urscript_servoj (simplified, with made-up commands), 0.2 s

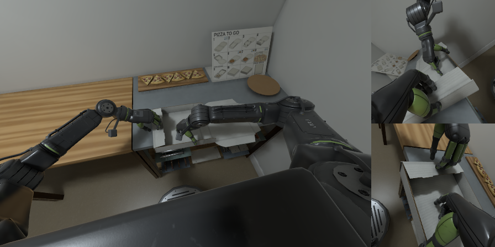R joints 60 40 -89 115 46 -68 45, 381 -87 849, -21 -15 -97, 79 56 -25, 69, tips 15 -11 122, 17 103 125, 6 44 75, -10 40 66, -22 39 60. L joints 51 39 -65 90 101 -56 -59, 449 66 888, 0 -22 -98, 1 98 -22, 28, tips 15 -25 125, 21 -68 125, 4 -69 125, -12 -69 122, -28 -71 109. Torso joints 475. Base. Head -13 56. Camera 90 -15 1431, 54 -12 -83, -22 -97 0
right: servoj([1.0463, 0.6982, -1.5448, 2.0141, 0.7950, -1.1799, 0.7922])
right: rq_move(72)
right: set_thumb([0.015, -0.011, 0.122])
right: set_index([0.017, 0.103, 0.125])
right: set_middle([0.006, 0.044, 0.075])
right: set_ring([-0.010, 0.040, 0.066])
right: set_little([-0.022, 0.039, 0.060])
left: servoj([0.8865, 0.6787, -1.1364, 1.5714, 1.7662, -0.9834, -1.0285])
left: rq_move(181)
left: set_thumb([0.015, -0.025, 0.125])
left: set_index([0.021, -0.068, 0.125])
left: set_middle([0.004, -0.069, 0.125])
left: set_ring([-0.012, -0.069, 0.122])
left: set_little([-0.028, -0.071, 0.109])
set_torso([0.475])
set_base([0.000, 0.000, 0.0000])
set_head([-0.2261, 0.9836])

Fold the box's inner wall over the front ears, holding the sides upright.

right: servoj([1.0524, 0.6845, -1.5531, 1.9838, 0.8356, -1.1890, 0.7606])
right: rq_move(113)
right: set_thumb([0.010, -0.008, 0.123])
right: set_index([0.019, 0.092, 0.127])
right: set_little([-0.021, 0.039, 0.060])
left: servoj([0.9500, 0.6427, -1.2134, 1.5794, 1.6325, -1.0134, -0.8930])
left: rq_move(177)
left: set_index([0.022, -0.071, 0.126])
set_base([0.000, 0.000, 0.0002])
